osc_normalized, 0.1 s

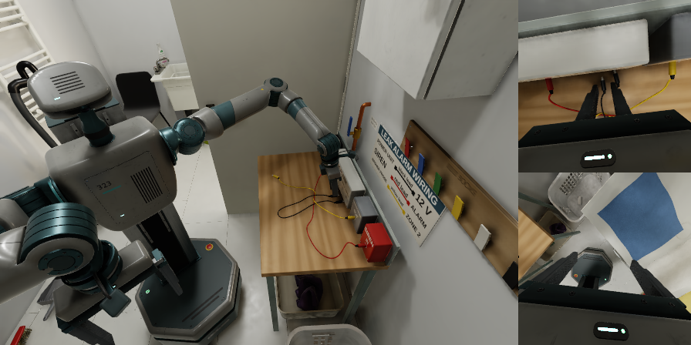R 512 -101 349, 0 0 -100, 0 -100 0, 128. L 420 686 49, 13 16 -98, 78 -62 0, 30. Base. Camera 816 -8 848, -60 44 -66, 65 76 -8

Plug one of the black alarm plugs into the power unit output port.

[0.000, 0.000, 0.000, 0.000, 0.000, 0.000, -1.00, 0.000, 0.000, 0.000, 0.000, 0.000, 0.000, 0.53, 0.000, 0.000, 0.000]
